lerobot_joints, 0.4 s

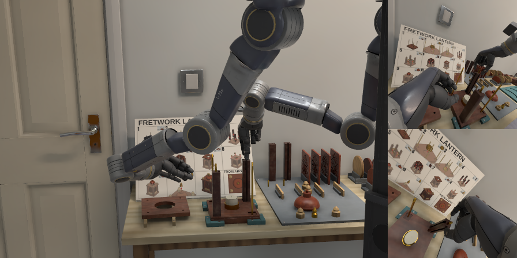R joints -32 19 -3 85 -32 -87 62, 490 -44 177, -1 0 -100, 87 -50 0, 22, tips 15 21 125, 15 73 126, 6 43 78, -10 40 65, -22 39 59. L joints 21 39 11 23 62 -94 -60, 503 167 145, -36 -79 -49, -83 51 -22, 11, tips 15 -34 124, 21 -60 126, 4 -60 125, -12 -60 122, -28 -62 109. Torso joints 771. Base. Camera -661 887 581, 82 -53 -21, -54 -84 -3
{"right_j1.pos": -32.3, "right_j2.pos": 19.4, "right_j3.pos": -3.1, "right_j4.pos": 84.6, "right_j5.pos": -32.2, "right_j6.pos": -87.2, "right_j7.pos": 62.0, "right_grip.pos": 23, "right_thumb_x.pos": 15.4, "right_thumb_y.pos": 21.2, "right_thumb_z.pos": 124.6, "right_index_x.pos": 15.3, "right_index_y.pos": 72.6, "right_index_z.pos": 125.9, "right_middle_x.pos": 6.3, "right_middle_y.pos": 43.4, "right_middle_z.pos": 77.6, "right_ring_x.pos": -9.8, "right_ring_y.pos": 40.1, "right_ring_z.pos": 64.7, "right_little_x.pos": -21.5, "right_little_y.pos": 38.5, "right_little_z.pos": 58.7, "left_j1.pos": 21.5, "left_j2.pos": 38.9, "left_j3.pos": 11.2, "left_j4.pos": 22.7, "left_j5.pos": 62.3, "left_j6.pos": -94.2, "left_j7.pos": -60.4, "left_grip.pos": 11, "left_thumb_x.pos": 15.1, "left_thumb_y.pos": -33.7, "left_thumb_z.pos": 124.3, "left_index_x.pos": 21.0, "left_index_y.pos": -59.7, "left_index_z.pos": 125.8, "left_middle_x.pos": 4.1, "left_middle_y.pos": -59.6, "left_middle_z.pos": 125.1, "left_ring_x.pos": -12.5, "left_ring_y.pos": -60.2, "left_ring_z.pos": 121.8, "left_little_x.pos": -27.8, "left_little_y.pos": -62.4, "left_little_z.pos": 109.4, "t1.pos": 771.2, "forward.pos": 0.0, "left.pos": 0.0, "turn_left.pos": 0.0}

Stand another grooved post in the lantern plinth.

{"right_j1.pos": -28.7, "right_j2.pos": 16.4, "right_j3.pos": -2.2, "right_j4.pos": 92.5, "right_j5.pos": -33.6, "right_j6.pos": -87.4, "right_j7.pos": 55.8, "right_grip.pos": 23, "right_thumb_x.pos": 15.3, "right_thumb_y.pos": 21.3, "right_thumb_z.pos": 124.6, "right_index_x.pos": 15.3, "right_index_y.pos": 72.4, "right_index_z.pos": 125.9, "right_middle_x.pos": 6.3, "right_middle_y.pos": 42.6, "right_middle_z.pos": 75.8, "right_ring_x.pos": -9.9, "right_ring_y.pos": 40.2, "right_ring_z.pos": 65.5, "right_little_x.pos": -21.3, "right_little_y.pos": 38.9, "right_little_z.pos": 58.4, "left_j1.pos": 21.4, "left_j2.pos": 38.8, "left_j3.pos": 11.2, "left_j4.pos": 22.9, "left_j5.pos": 62.3, "left_j6.pos": -94.2, "left_j7.pos": -60.3, "left_grip.pos": 11, "left_thumb_x.pos": 15.2, "left_thumb_y.pos": -33.8, "left_thumb_z.pos": 124.3, "left_index_x.pos": 21.0, "left_index_y.pos": -59.6, "left_index_z.pos": 125.8, "left_middle_x.pos": 4.1, "left_middle_y.pos": -59.2, "left_middle_z.pos": 125.6, "left_ring_x.pos": -12.5, "left_ring_y.pos": -60.2, "left_ring_z.pos": 121.8, "left_little_x.pos": -27.8, "left_little_y.pos": -62.4, "left_little_z.pos": 109.4, "t1.pos": 771.2, "forward.pos": -0.1, "left.pos": 0.0, "turn_left.pos": 0.0}
